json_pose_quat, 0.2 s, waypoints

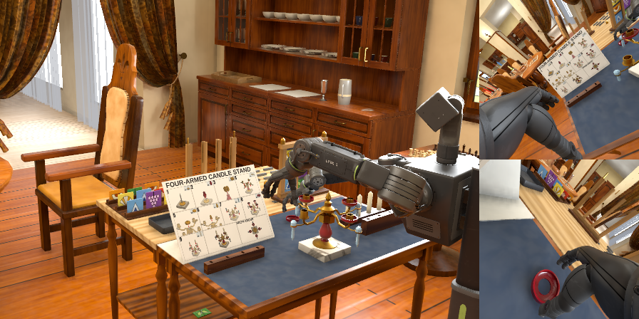R 710 -64 42, 0 0 -100, 99 14 0, 70, tips 13 -2 104, 20 80 106, 5 81 106, -8 34 55, -18 33 50. L 341 455 332, 0 0 -100, -100 0 0, 81, tips 13 10 103, 18 -89 104, 3 -90 105, -11 -90 102, -24 -88 86. Base. Camera -667 1678 918, 67 -69 -28, -71 -70 3
{"right": {"position": [0.710, -0.064, 0.042], "rotation": [0.003, -0.654, -0.756, -0.001], "gripper": 0.070, "thumb": [0.013, -0.002, 0.104], "index": [0.020, 0.080, 0.106], "middle": [0.005, 0.081, 0.106], "ring": [-0.008, 0.034, 0.055], "little": [-0.018, 0.033, 0.050]}, "left": {"position": [0.341, 0.455, 0.332], "rotation": [0.001, 0.707, -0.707, 0.000], "gripper": 0.081, "thumb": [0.013, 0.010, 0.103], "index": [0.018, -0.089, 0.104], "middle": [0.003, -0.090, 0.105], "ring": [-0.011, -0.090, 0.102], "little": [-0.024, -0.088, 0.086]}, "base": [0.000, 0.000, 0.000]}

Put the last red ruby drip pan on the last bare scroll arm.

{"right": {"position": [0.710, -0.063, 0.036], "rotation": [0.000, -0.656, -0.755, -0.003], "ring": [-0.008, 0.034, 0.056]}, "left": {"position": [0.341, 0.455, 0.333]}}
